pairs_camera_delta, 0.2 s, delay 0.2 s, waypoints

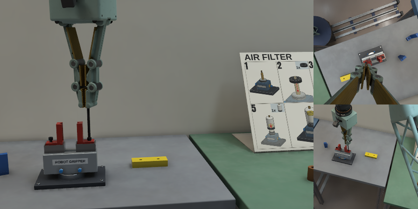R -152 -16 832, 1 98 20, -94 -6 33, 4. Camera 336, 0 -98 -20

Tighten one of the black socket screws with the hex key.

position x=+0 y=+1 z=+0 rotation rx=+0.1 ry=+36.6 rz=+7.5 grip=-4
